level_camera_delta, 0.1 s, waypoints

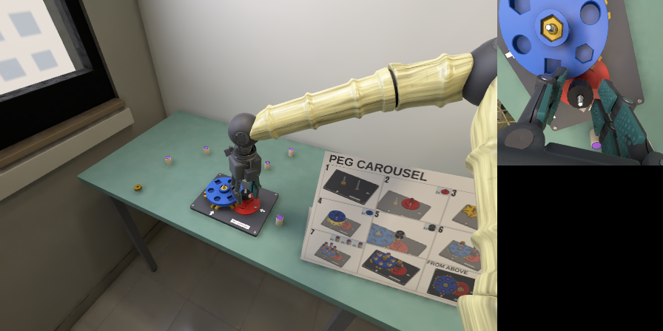R -10 548 507, 0 100 0, 91 0 42, 44. Base. Head -3 41. Camera 612, 0 65 76, 100 0 0

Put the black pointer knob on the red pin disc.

R499484500500499500500 B501500500 E501500
